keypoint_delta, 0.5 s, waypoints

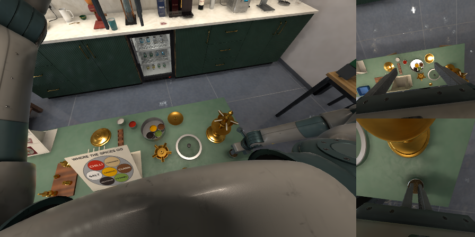R 378 810 202, 0 100 -1, 98 0 22, 15. L -219 226 579, 0 100 0, 98 0 21, 128. Base. Head -12 60. Camera 865, 0 87 50, 100 0 0

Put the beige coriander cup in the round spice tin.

R500518497483499498518499506 L500500500 B500500500
